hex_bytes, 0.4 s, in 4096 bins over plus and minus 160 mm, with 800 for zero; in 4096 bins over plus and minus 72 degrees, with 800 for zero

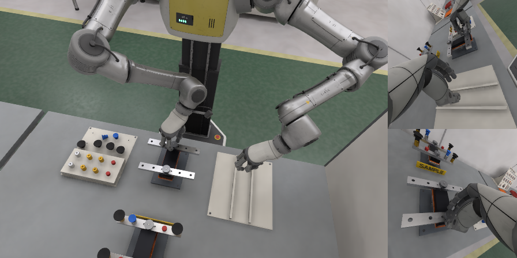R -39 758 491, 0 100 0, -72 0 -69, 24, tips 15 30 134, 26 71 136, 6 68 135, -11 47 60. L 240 726 388, 0 100 0, 98 0 18, 40, tips 14 -23 134, 26 -79 135, 7 -79 135, -11 -43 71. Base. Camera 860, 4 80 60, 100 -5 0

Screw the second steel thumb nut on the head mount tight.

8017FD7E98097FB653A9B7EF7998007FF85980180887D8068007F28268008008008008008009E5800800800800800800800800800800800800800800800
